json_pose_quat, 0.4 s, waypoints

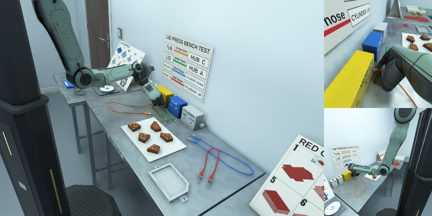R 569 -250 33, 49 -16 -86, -49 -86 -12, 0, tips 21 43 128, 24 68 132, 8 54 76, -13 52 68. Base. Camera -461 -765 641, 79 38 -49, 48 -88 8
{"arm": {"position": [0.569, -0.250, 0.033], "rotation": [0.010, 0.927, -0.262, 0.267], "gripper": 0.000, "thumb": [0.021, 0.043, 0.128], "index": [0.024, 0.068, 0.132], "middle": [0.008, 0.054, 0.076], "ring": [-0.013, 0.052, 0.068]}, "base": [0.000, 0.000, 0.000]}

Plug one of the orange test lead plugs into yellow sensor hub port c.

{"arm": {"position": [0.577, -0.251, 0.035], "rotation": [0.010, 0.927, -0.260, 0.270], "thumb": [0.027, 0.069, 0.111], "index": [0.030, 0.042, 0.112], "ring": [-0.013, 0.051, 0.068]}}
